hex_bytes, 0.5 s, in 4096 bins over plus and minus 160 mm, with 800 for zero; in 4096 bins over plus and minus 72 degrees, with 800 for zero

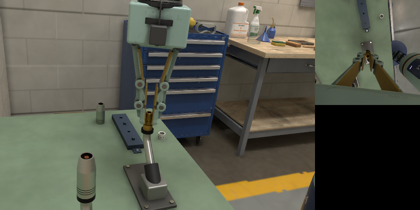R 10 282 610, 0 100 0, 100 0 2, 14. Camera 461, 4 39 92, 99 -11 0

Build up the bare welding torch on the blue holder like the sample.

80A8018007FF7FDADAF31
